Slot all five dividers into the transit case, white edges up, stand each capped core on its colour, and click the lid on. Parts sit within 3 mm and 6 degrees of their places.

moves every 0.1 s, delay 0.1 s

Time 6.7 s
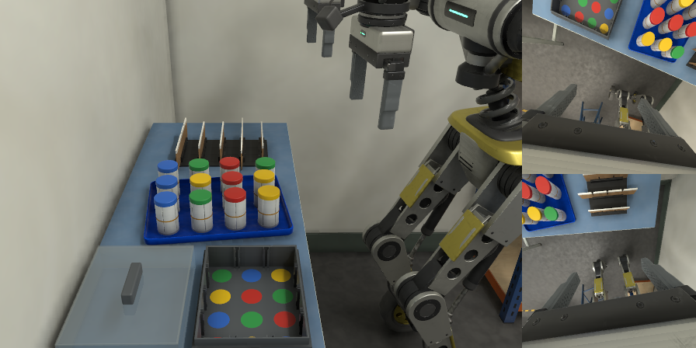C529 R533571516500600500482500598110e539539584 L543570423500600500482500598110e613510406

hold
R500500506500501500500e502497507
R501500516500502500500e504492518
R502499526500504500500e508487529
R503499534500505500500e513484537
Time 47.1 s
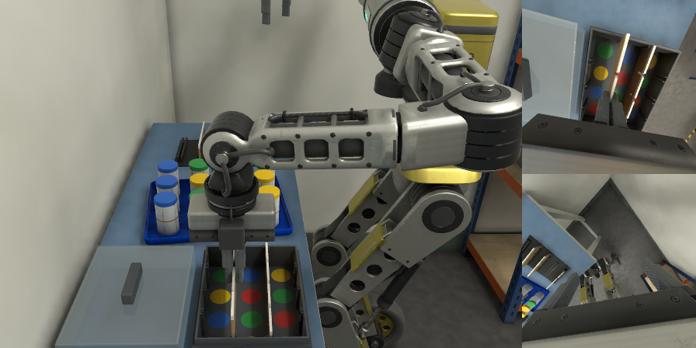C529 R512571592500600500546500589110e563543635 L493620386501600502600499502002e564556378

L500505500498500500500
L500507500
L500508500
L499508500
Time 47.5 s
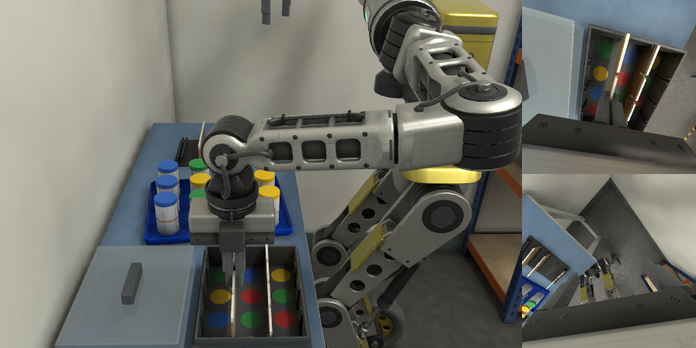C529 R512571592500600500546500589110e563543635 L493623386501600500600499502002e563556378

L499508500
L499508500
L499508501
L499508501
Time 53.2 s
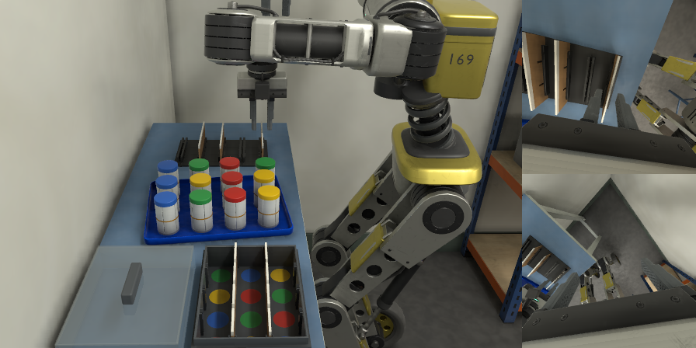C529 R512571592500600500546500589110e563543634 L503622517501600500600499502025e490551449

L500518500
L500514499
L500508499
hold
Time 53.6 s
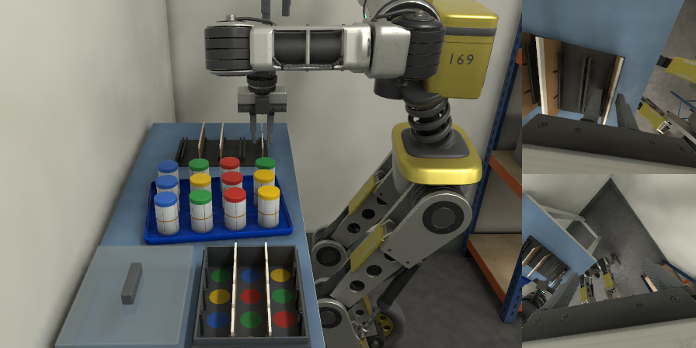C529 R512571592500600500546500589110e563543634 L503629517501600500600499502025e490554449

hold
hold
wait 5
L500500500500500500474
hold
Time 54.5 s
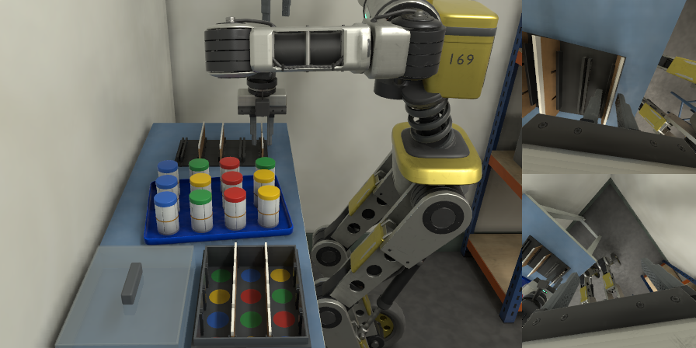C529 R512571592500600500546500589110e563543634 L503629517501600500600499502011e490554449

hold
hold
hold
hold
Re502496501 L500493500
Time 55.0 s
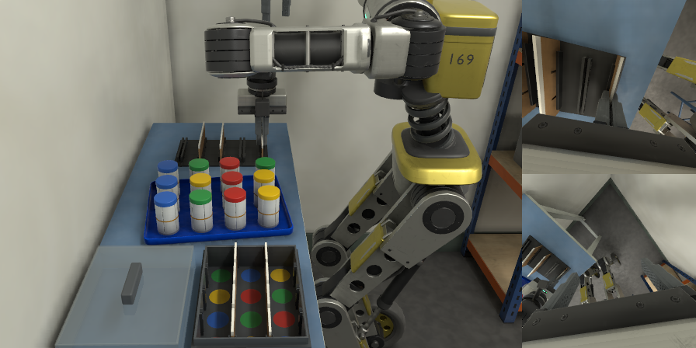C529 R512571592500600500546500589110e563543634 L503629517501600500600499502002e490554449

L500485500
L500476500
L500470500
L500465500
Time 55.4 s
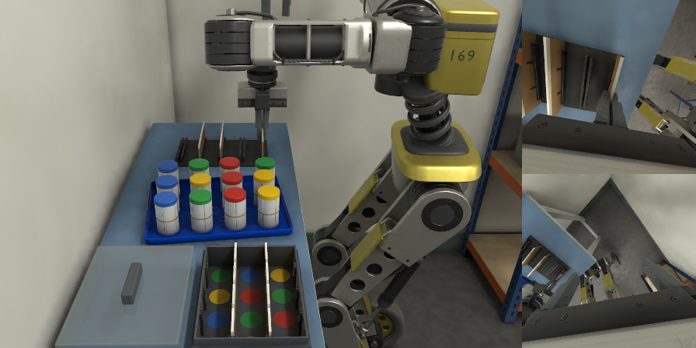C529 R512571592500600500546500589110e564542635 L503621517501600500600499502002e490549448

L500465496500499500500
L500470483500494500500
L498477470501488500500
L497487460501485500500e510490457
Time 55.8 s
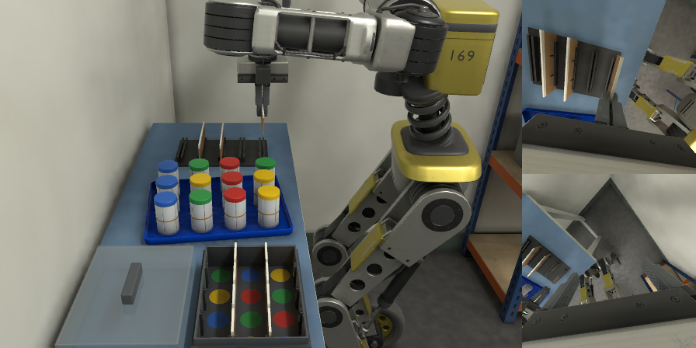C529 R512571592500600500546500589110e564542635 L503607512500600501600500509002e491542439

L497496454500483500500
L498500452500481500500
L498501451500481500500
L498501450500481500500
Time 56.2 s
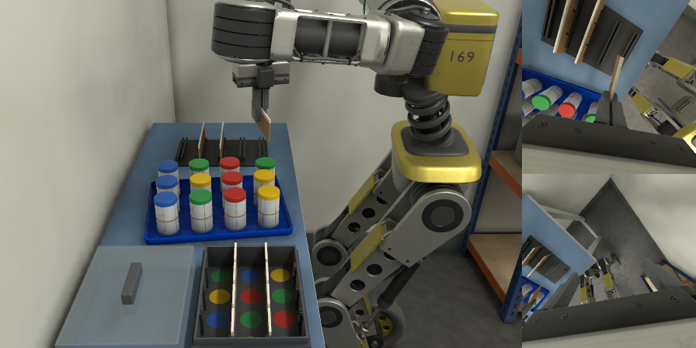C529 R512571592500600500546500589110e564542635 L501605492499600502594500535002e499542417

L499500450500481500500
L499500451500482500500e537503453
L499501451500482501500
L498500450500481501500
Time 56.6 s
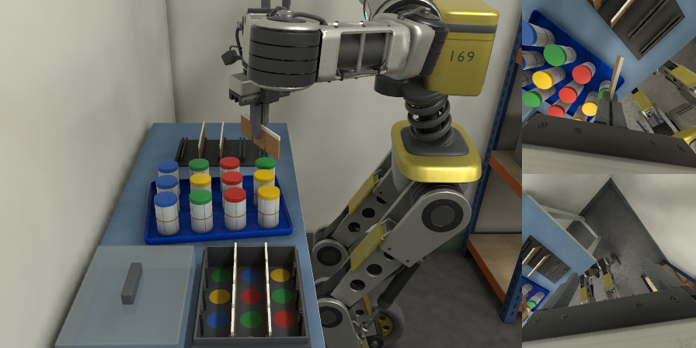C529 R512571592500600500546500589110e564542635 L501605470499600503580500560002e516544396

L497499450500481500500
L498498450500481500500
L499498450500481501500
L499499450500481501500
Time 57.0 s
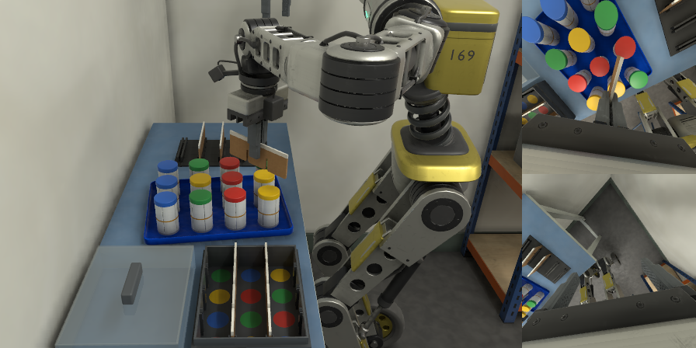C529 R512571592500600500546500589110e564542635 L500605448497600503559499580002e539549382

L498499451500482501500
L498499451500482500500
L498498451500481500500e539513495
L499498451500481501500
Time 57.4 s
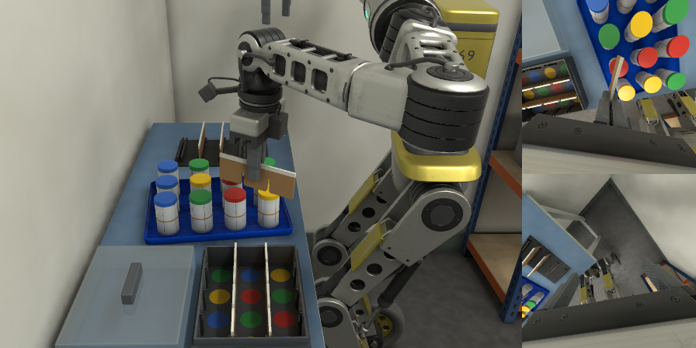C529 R512571592500600500546500589110e564542635 L500604427495600503535499594002e559554378

L498499451500481501500
L498501452499482501500
L498505456499483501500e518506502
L498513469499488500500
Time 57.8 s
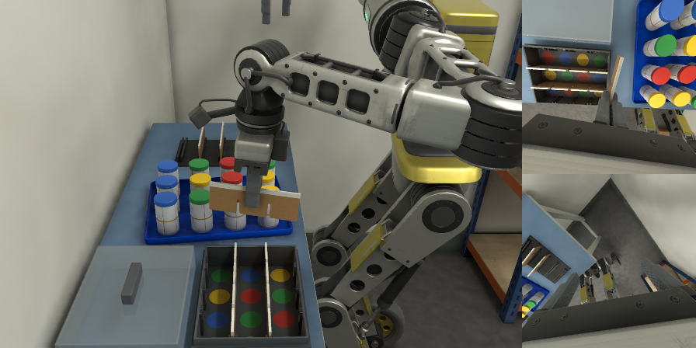C529 R512571592500600500546500589110e564542635 L499604406493600501507499600002e570557378

L498520482500493500500
L499521492
L499516498
L499509500
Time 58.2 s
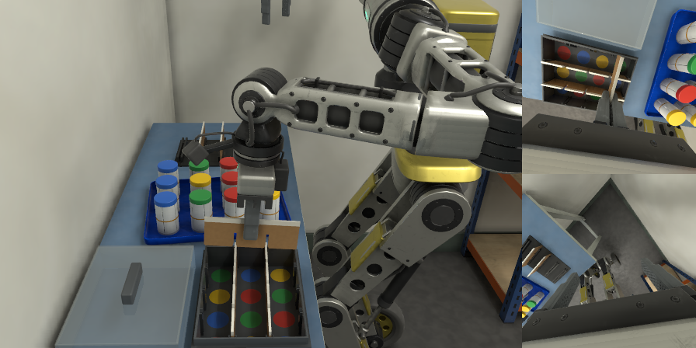C529 R512571592500600500546500589110e564542635 L498612398493600501498499600002e571557378

hold
hold
hold
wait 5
L501502500
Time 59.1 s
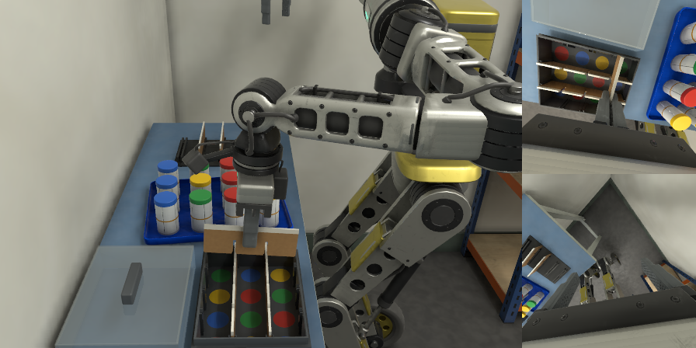C529 R512571592500600500546500589110e564542635 L498613398493600501498499600002e571557378

L501503499
L501504499
L500505499500499501500
L500505499
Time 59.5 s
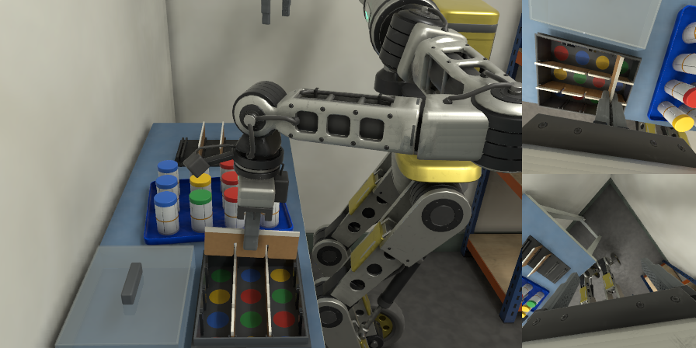C529 R512571592500600500546500589110e564542635 L498615398492600501497499600002e572557378

L500504500
L500505500
L500506500
L500506500
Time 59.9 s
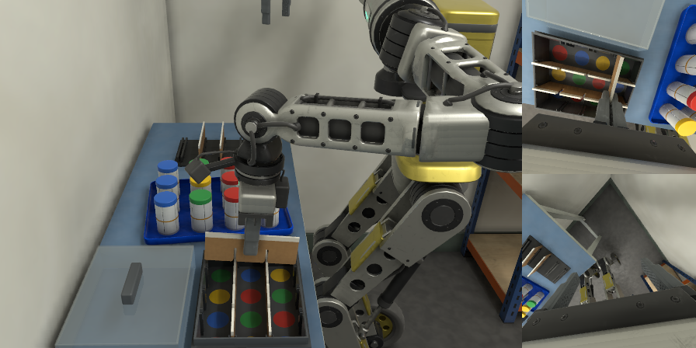C529 R512571592500600500546500589110e564542635 L498617398492600501497499600002e572557378

L499505500
L500504499
L502503499500500499500
L502503500500500498500
